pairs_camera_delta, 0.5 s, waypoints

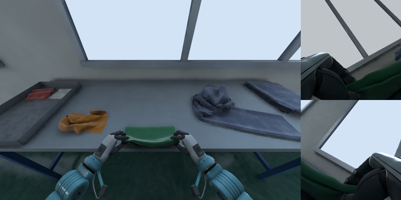R 111 180 473, -48 4 87, -19 -98 -6, 7, tips 17 26 125, 22 48 125, 4 48 125. L -117 181 473, 49 4 87, -19 98 6, 5, tips 17 -28 127, 22 -48 125, 4 -48 126. Base. Head 0 40. Camera 501, 0 -77 -64

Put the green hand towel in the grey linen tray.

R: position x=+0 y=-10 z=-3 rotation rx=-2.0 ry=+0.6 rz=-0.8 grip=-7 thumb thumb_x=+0 thumb_y=+19 thumb_z=-5 index index_x=-2 index_y=-10 index_z=-4 middle middle_x=+1 middle_y=-4 middle_z=-1 | L: position x=+1 y=-11 z=-4 rotation rx=-2.0 ry=-0.3 rz=+0.4 grip=-5 thumb thumb_x=+0 thumb_y=-23 thumb_z=-7 index index_x=-2 index_y=+10 index_z=-4 middle middle_x=+1 middle_y=+6 middle_z=-3 | base forward=-1 left=+0 turn_left=+0.0
